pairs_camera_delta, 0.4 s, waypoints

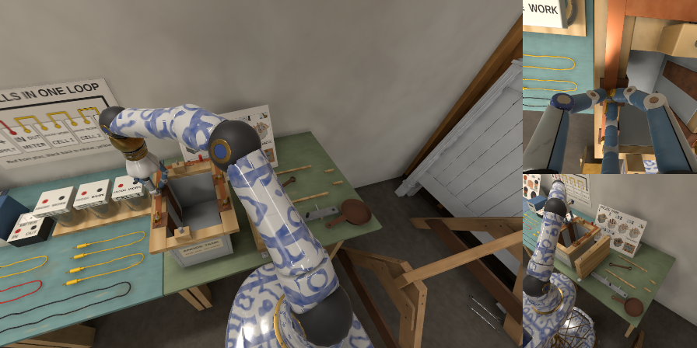R -340 45 693, 0 67 74, 99 11 -11, 11, tips 0 -14 145, 12 6 144, -11 10 145. Base. Camera 773, 0 -67 -74

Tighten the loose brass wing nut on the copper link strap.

position x=-1 y=+0 z=+0 rotation rx=+0.0 ry=-5.2 rz=-5.8 grip=+3 thumb thumb_x=+0 thumb_y=-2 thumb_z=+0 index index_x=+1 index_y=+0 index_z=+0 middle middle_x=-1 middle_y=+0 middle_z=+0 | base forward=+0 left=+0 turn_left=+0.0
